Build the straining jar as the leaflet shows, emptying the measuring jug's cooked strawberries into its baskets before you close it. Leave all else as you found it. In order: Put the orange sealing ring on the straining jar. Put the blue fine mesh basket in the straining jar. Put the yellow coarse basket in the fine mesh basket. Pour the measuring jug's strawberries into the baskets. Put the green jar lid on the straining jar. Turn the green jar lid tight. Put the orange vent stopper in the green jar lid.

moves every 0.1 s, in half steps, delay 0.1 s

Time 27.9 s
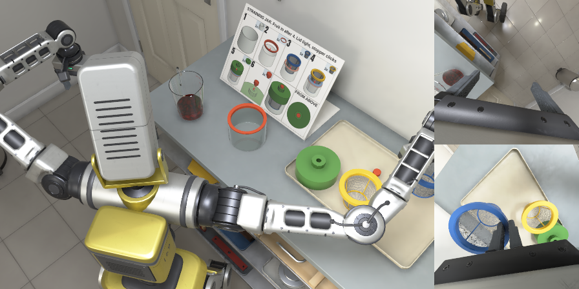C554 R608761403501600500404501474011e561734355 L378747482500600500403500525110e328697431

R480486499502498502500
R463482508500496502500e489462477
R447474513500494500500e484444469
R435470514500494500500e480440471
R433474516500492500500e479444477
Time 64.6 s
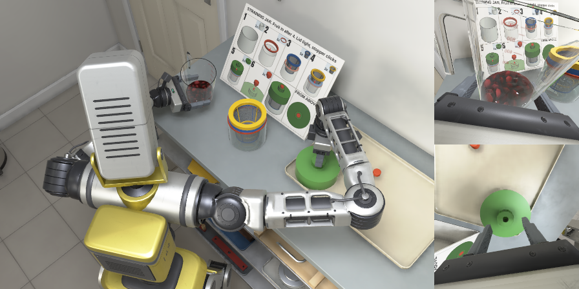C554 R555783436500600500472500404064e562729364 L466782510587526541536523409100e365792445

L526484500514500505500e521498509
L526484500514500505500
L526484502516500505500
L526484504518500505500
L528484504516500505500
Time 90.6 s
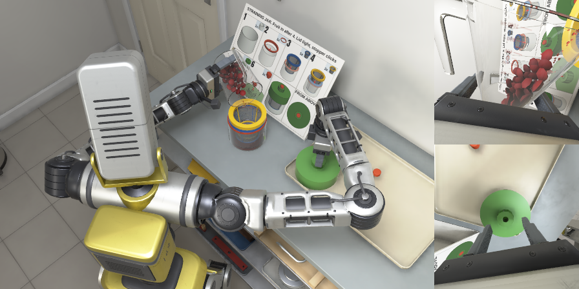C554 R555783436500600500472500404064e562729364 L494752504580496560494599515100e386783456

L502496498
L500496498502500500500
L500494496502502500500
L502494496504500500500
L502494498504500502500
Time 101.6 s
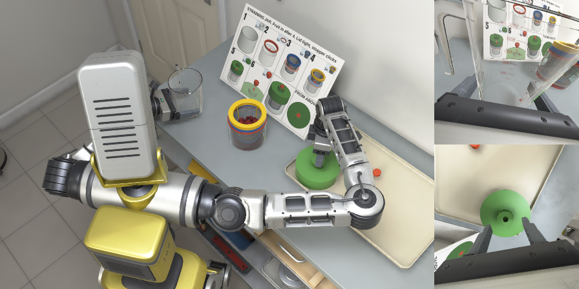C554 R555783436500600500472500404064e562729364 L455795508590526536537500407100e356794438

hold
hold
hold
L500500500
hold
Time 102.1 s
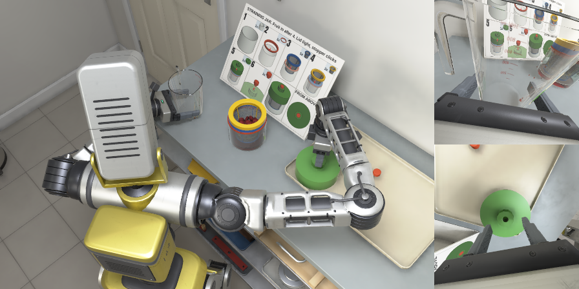C554 R555783436500600500472500404064e562729364 L455797509590526536537500407100e357795438

L498502502
L498504502
L500504500
L500504498
L500504500
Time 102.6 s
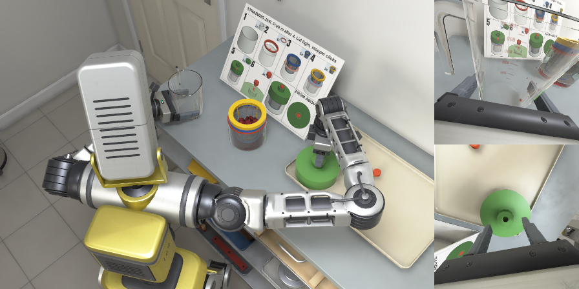C554 R555783436500600500472500404064e562729364 L455797509590526536537500407100e357795438

L500504500
L500504500
L500504500
L500504500
L500500500
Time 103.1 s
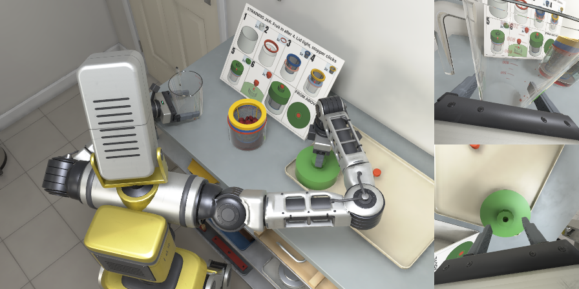C554 R555783436500600500472500404064e562729364 L455798509590526536537500407100e357795438

hold
hold
hold
hold
hold
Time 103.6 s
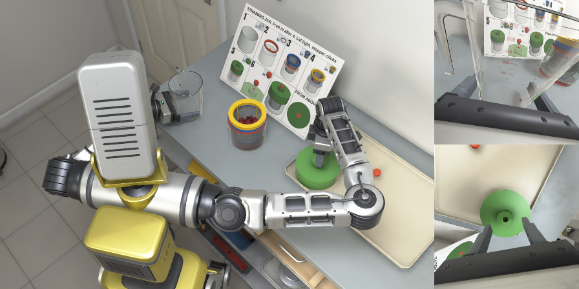C554 R555783436500600500472500404064e562729364 L455798509590526536537500407100e357795438

L500500500500500500514
hold
hold
hold
hold
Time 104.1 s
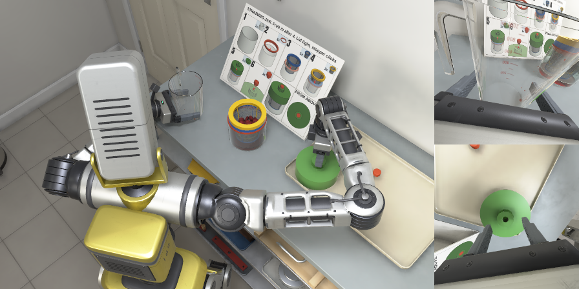C554 R555783436500600500472500404064e562729364 L455798509590526536537500407110e357795438

hold
R500504500 L494498498
R500508500 L486494495
R500512500 L476492492
R500514502 L471490490
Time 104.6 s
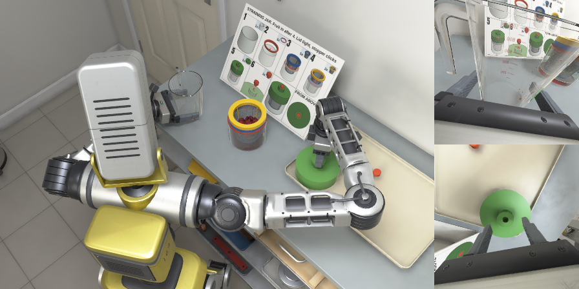C554 R555784436500600500472500404064e562729364 L454798509589526536537500407110e355795437

R502516502 L467490488
R502516502500500500497 L465490486498500500500
R502518502 L463488486
R502520502500500500497 L463488486
R500522502 L463488486
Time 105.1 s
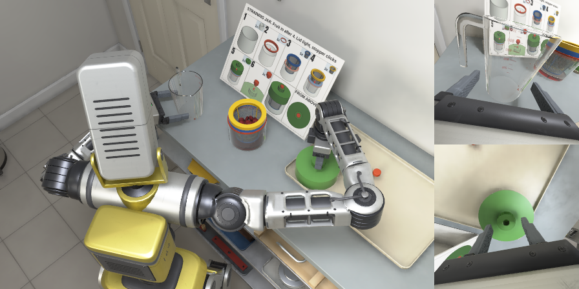C554 R556788436500600500472500404061e562729365 L445795505589527536537500407110e347793433

R500522502 L463488484
R500518502 L465490486
R502516500 L471492488
R502512500 L477494490
R500510500500500500497 L484496493
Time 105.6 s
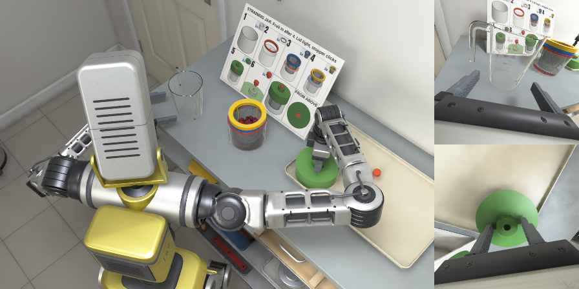C554 R556793437500600500472500404060e562729366 L435792501589527536537500407110e339790429

L492498497
hold
hold
hold
hold
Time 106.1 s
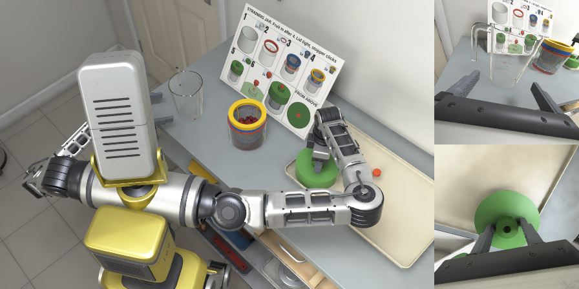C554 R556794437500600500472500404057e562729366 L433791500589527536537500407110e337789427

R500500500500500500463
hold
hold
hold
hold
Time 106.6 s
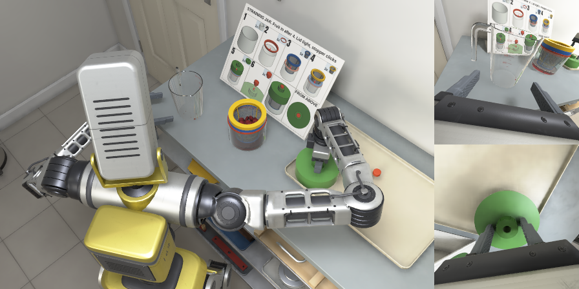C554 R556794437500600500472500404057e562729366 L433791500589527536537500407110e337789427

hold
hold
hold
hold
hold
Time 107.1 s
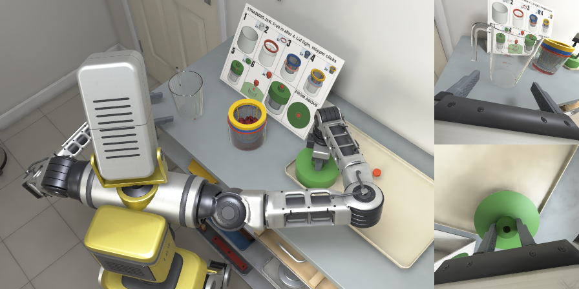C554 R556794437500600500472500404040e562729366 L433791500589527536537500407110e337789427

R500488500
R500474500
R498460500
R496452500
R498444502500498500500
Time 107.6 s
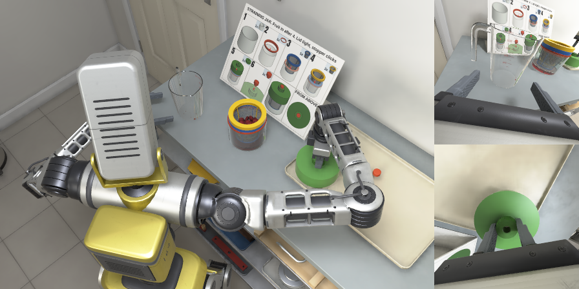C554 R556790437500600500472500404040e562729365 L433791500589527536537500407110e337789427

R498440502
R490440507500492500500
R477444513500486500500
R469446516500482500500
R465446518500478500500
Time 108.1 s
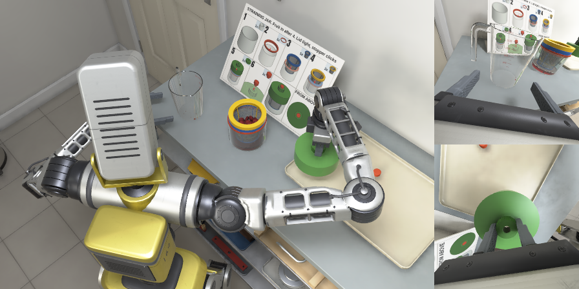C554 R553774438500600500477500403040e562724367 L433791500589527536537500407110e337789427

R463446520500476500500
R461446521500476500500
R460448523500476500500
R460456523500476500500
R458472527500476500500
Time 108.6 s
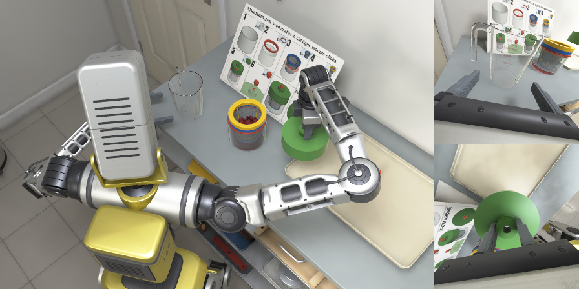C554 R543760444500600500499500400040e559714374 L433791500589527536537500407110e337789427

R454486531500478502500
R452496535500478502500
R451498541502478500500
R449500543502480500500
R449500543500480500500
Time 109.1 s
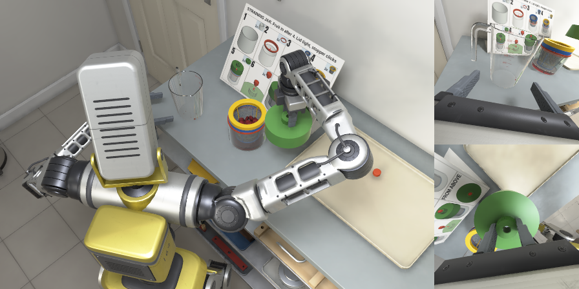C554 R531756453500600500520500402040e555706385 L433791500589527536537500407110e337789427

R451500543500478500500
R451498543500478500500
R449500541502480500500
R447500541502480500500
R445502539500478500500
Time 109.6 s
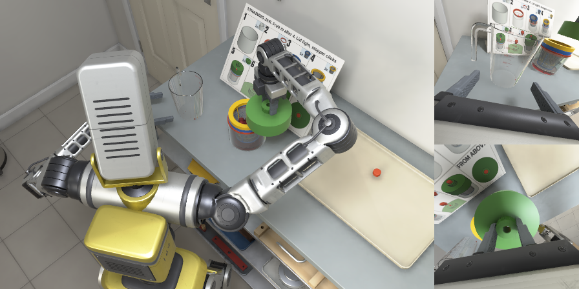C554 R517756464500600500539500408040e547701399 L433792500589527536537500407110e337789427

R448504537500480500500
R456510533500484502500
R466514530500488502500
R476516523502492500500e486512527
R483514515502494500500e493512520
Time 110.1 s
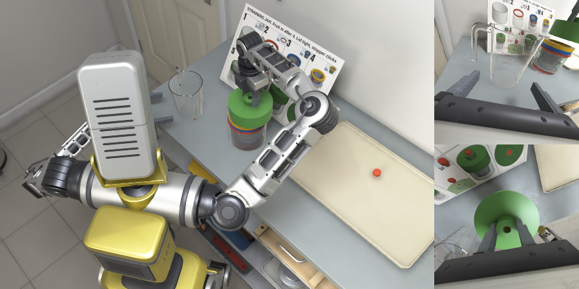C554 R504758474499600500554500416040e539700411 L433791500589527536537500407110e337789427

R491508507
R496502502500500500500
hold
hold
R502502500
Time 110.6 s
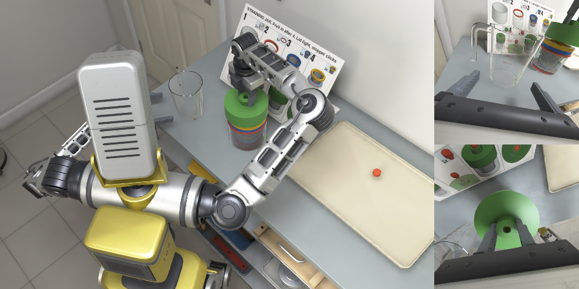C554 R502760476500600500556501417040e538701413 L433791500589527536537500407110e337789427

R504504500
R504508500
R502512500
R502516500
R502516498
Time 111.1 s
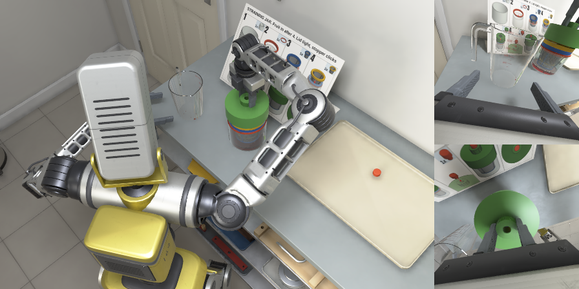C554 R502762476500600500556501417040e538702413 L433792500589527536537500407110e337789427

R502516498
R500516500
R500516502
R500514502
R500510502
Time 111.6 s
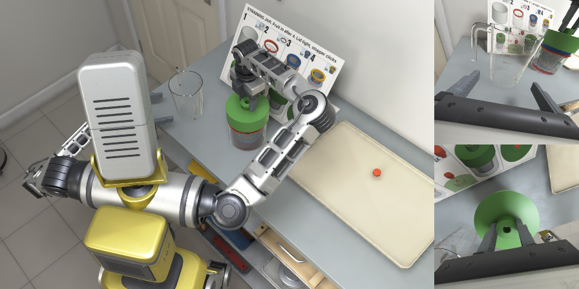C554 R503766476500600500556501417040e539704414 L433792500589527536537500407110e337789427

R500506502
hold
R500502500
hold
hold
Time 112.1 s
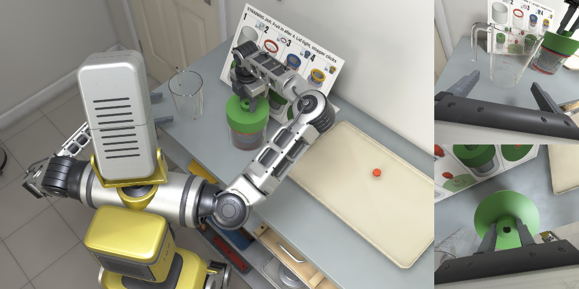C554 R503768476500600500556501417040e539704414 L433791500589527536537500407110e337789427

hold
R498500500
R498500498
R498502498
R498502498
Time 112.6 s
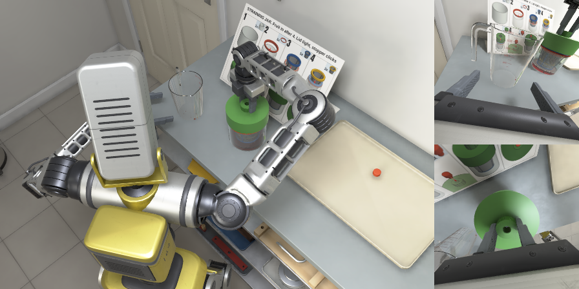C554 R502768476500600500556500417040e539704414 L433791500589527536537500407110e337789427

R500504498
hold
R500504500
R498504500
R498504500
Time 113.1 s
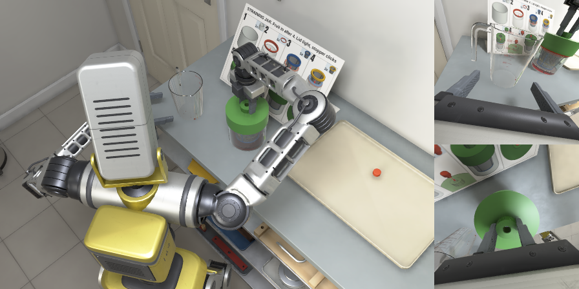C554 R502769476500600500556501417040e539704414 L433791500589527536537500407110e337789427

R500504500
R500504500
R500504500
R500504500
R498504500
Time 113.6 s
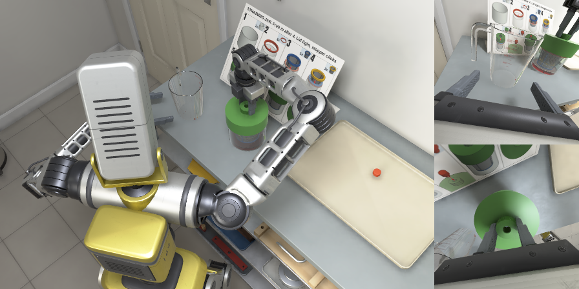C554 R502771476500600500556500417040e539705415 L433791500589527536537500407110e337789427

R500504500
R500504500
hold
R500502500
R500504500
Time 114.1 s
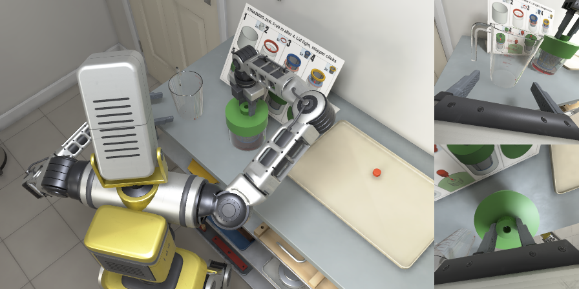C554 R502772476500600500556501417040e539705415 L433791500589527536537500407110e337789427

R498504498
R498504500
R500500500
hold
hold
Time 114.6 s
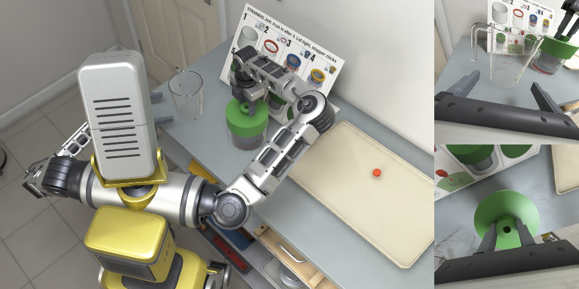C554 R502772476499600500556500417039e539705415 L433791500589527536537500407110e337789427

hold
hold
hold
hold
hold
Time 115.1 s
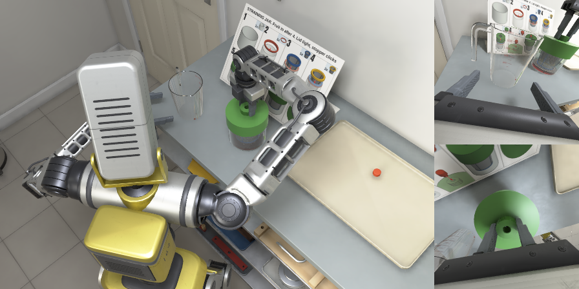C554 R502772476499600500556500417039e539705415 L433792500589527536537500407110e337789427

hold
hold
hold
hold
hold
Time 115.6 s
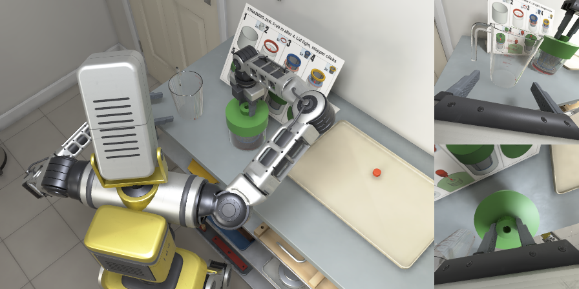C554 R502772476499600500556500417039e539705415 L433792500589527536537500407110e337789427

hold
hold
hold
hold
hold
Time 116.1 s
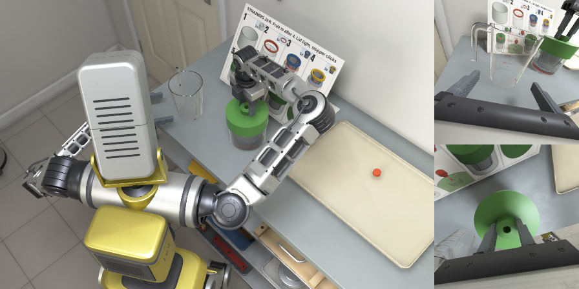C554 R502772476499600500556500417039e539705415 L433792500589527536537500407110e337789427

hold
hold
hold
hold
R498502498500516500500
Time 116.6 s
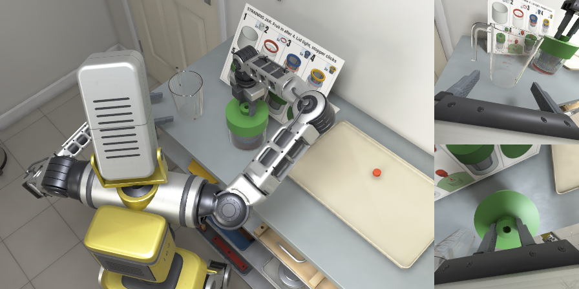C554 R502772476499600500556500417039e539705415 L433792500589527536537500407110e337789427

R498504498500540500500
R498506498500554500500
R498506500500556500500
R498506500500556500500
R498506500500558500500
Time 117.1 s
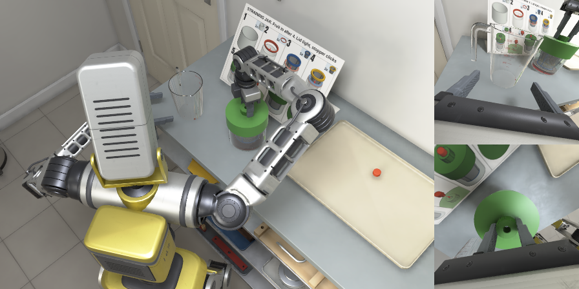C554 R502772476499600500525500403039e538704415 L433791500589527536537500407110e337789427

R498508500500558500500
R498506500500556500500
R498506500500556500500
R498508500500558500500
R498508500500558500500
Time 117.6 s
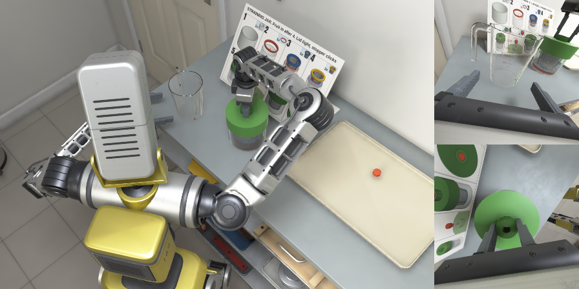C554 R502772475500600500473500404039e537702414 L433791500589527536537500407110e337789427

R498506500500556500500
R498506500500556500500
R498506500500558500500
R498506500500558500500
R498506500500556500500
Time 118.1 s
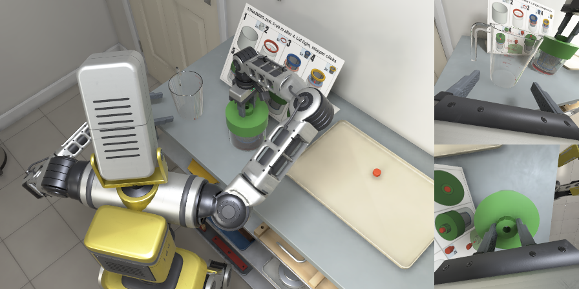C554 R502772475500600501428500430039e537701414 L433791500589527536537500407110e337789427

R498506500500556500500
R498506500500558500500
R498508500500558500500
R498506500498556500500
R498506500498540500500
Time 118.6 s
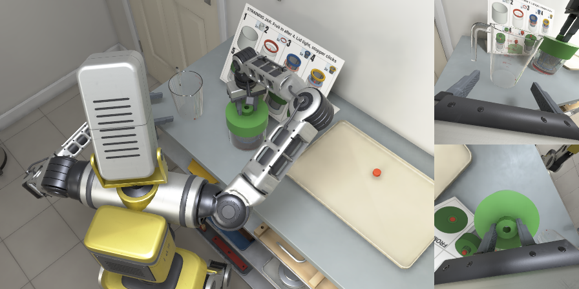C554 R502773474500600501403500476039e537701414 L433791500589527536537500407110e337789427

R500506500500518500500
hold
hold
Re508518505
hold
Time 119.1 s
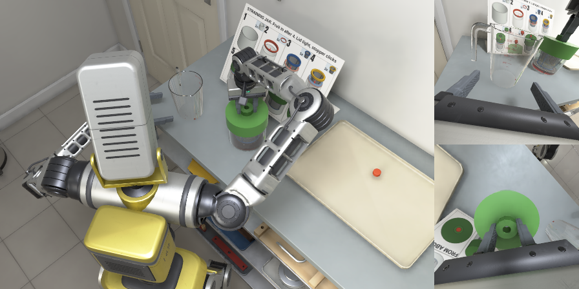C554 R501773474500600500400500493039e537702414 L433791500589527536537500407110e337789427

hold
R500506502500514500500
R500506502500540500500
R500506502500560500500
R500508502500568500500
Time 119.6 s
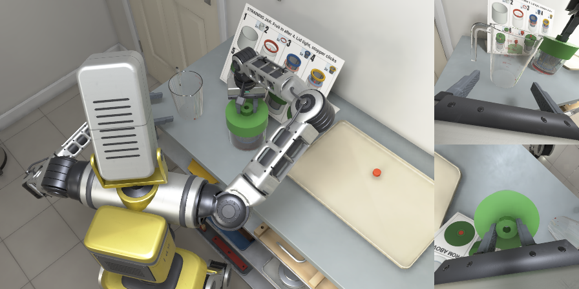C554 R501773474500600500400500506039e538703414 L433791500589527536537500407110e337789427

R500508502500568500500
R500508502500568500500
R500506502500568500500
R500506502500570500500
R500508500500570500500
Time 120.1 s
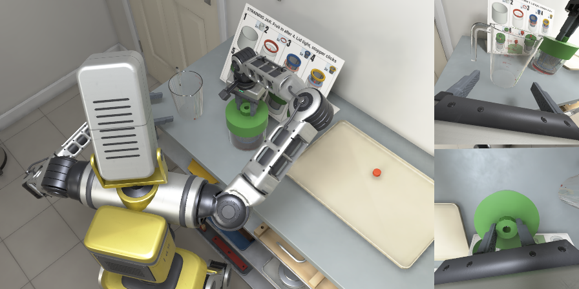C554 R501773475500600500422500563039e537702415 L433791500589527536537500407110e337789427

R500508500500568500500
R500508500500568500500
R500506500500568502500
R500508500500570502500
R500508500500570500500
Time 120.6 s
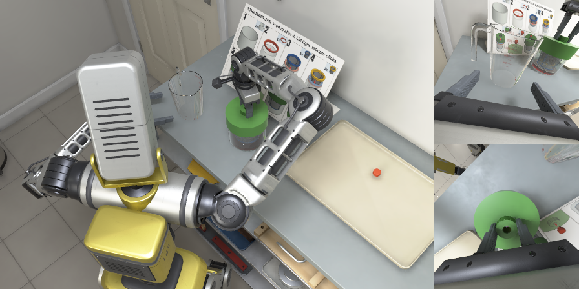C554 R500773475500600500474500597039e537702415 L433791500589527536537500407110e337789428

R500508500500568500500
R502506500500568500500
R502506500500568500500
R502508500500570500500
R500508500500556500500
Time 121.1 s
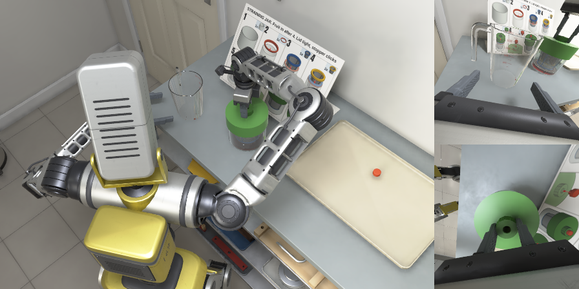C554 R500773476500600500536500593039e537702415 L433791500589527536537500407110e337789427

R500508500500530500500
hold
hold
Re512518501
hold
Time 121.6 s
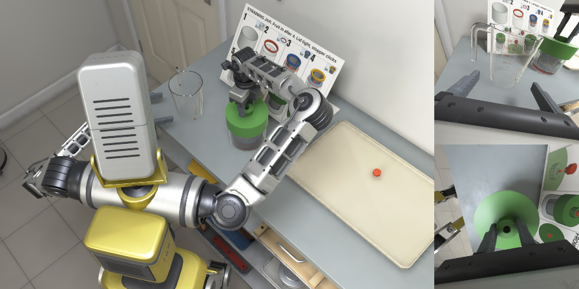C554 R500773476500600500559500581039e537703415 L433791500589527536537500407110e337789427

hold
hold
hold
R500502500500500500515
R500504500
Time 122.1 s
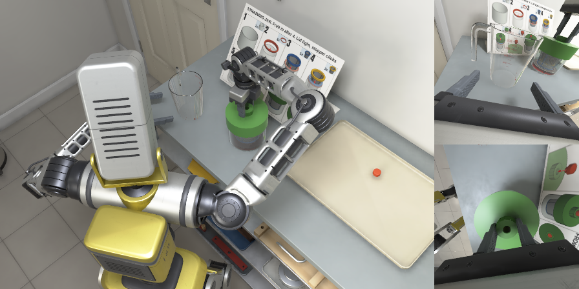C554 R500773476500600500559500581039e538705415 L433791500589527536537500407110e337789427

R500506500
hold
hold
R502504500
hold
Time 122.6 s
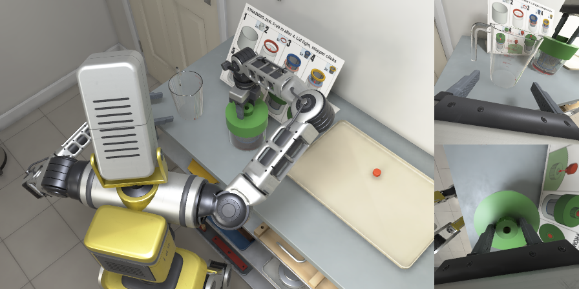C554 R500773476500600500559500581054e538705415 L433791500589527536537500407110e337789427

hold
R502502500500476500500
R502502500500434500500
R502502500500402500500
R502502500500392500500e510522503
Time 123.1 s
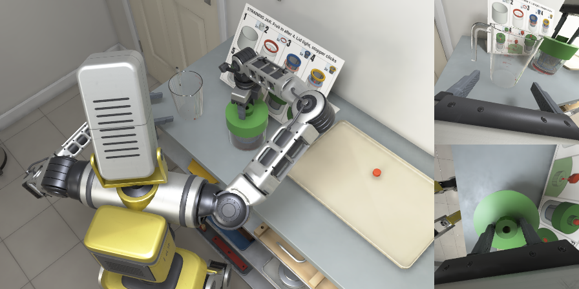C554 R501773476500600500540500592054e539706415 L433791500589527536537500407110e337789427

R502502500500392500500
R500502502500392500500
R500502502500392500500e500500502
R500502502500392500500
R500502500500390500500
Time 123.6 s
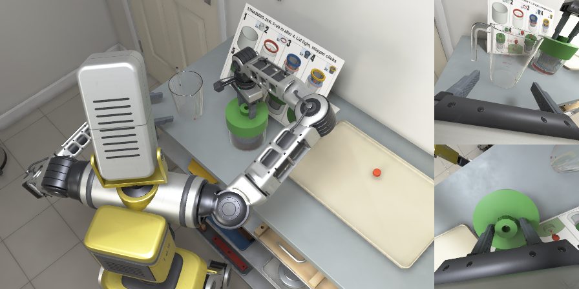C554 R501773475500600500444500583055e540709416 L433791500589527536537500407110e337789427

R500502500500390500500e500502500
R500502500500392500500
R500502502500392500500
R502502502500392500500e498496500
R502502500500392500500
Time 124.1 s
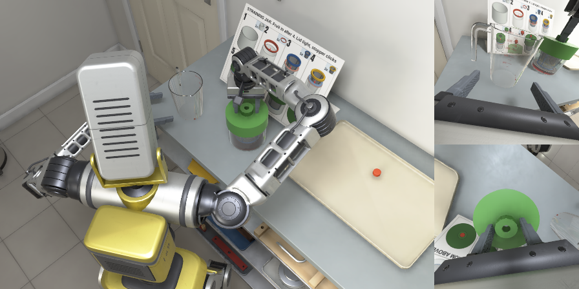C554 R501773475500600500400500497054e541710416 L433791500589527536537500407110e337789427

R500502500500390500500
R500502500500390500500e500498500
R500502500500392500500
R498504500500392500500
R500504500500392500500e500502500
